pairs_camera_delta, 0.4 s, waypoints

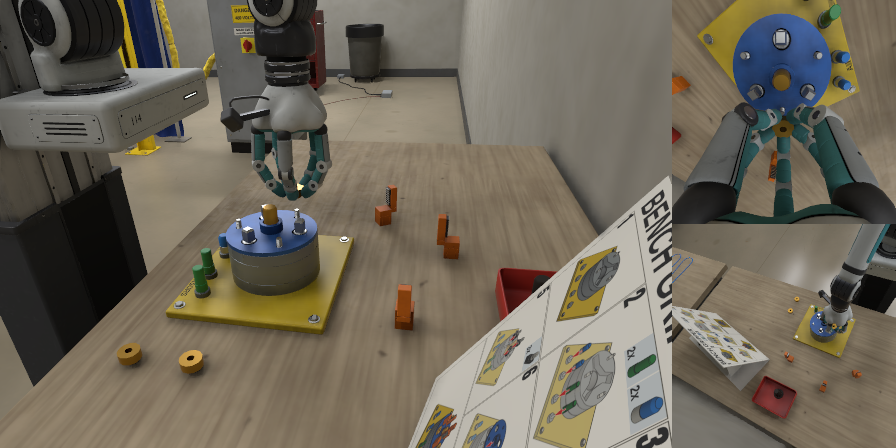R -61 -56 680, 2 90 44, 10 -44 89, 19, tips 0 -18 146, 17 -5 147, 10 13 146, -11 14 146, -18 -5 147. Base. Camera 392, -4 -89 -46

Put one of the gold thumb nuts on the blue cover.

position x=+1 y=+12 z=+5 rotation rx=+0.3 ry=+0.2 rz=-0.3 grip=-15 thumb thumb_x=+0 thumb_y=+15 thumb_z=-8 index index_x=-22 index_y=+5 index_z=-13 middle middle_x=-13 middle_y=-15 middle_z=-11 ring ring_x=+13 ring_y=-15 ring_z=-11 little little_x=+23 little_y=+3 little_z=-13 | base forward=+0 left=+0 turn_left=+0.0
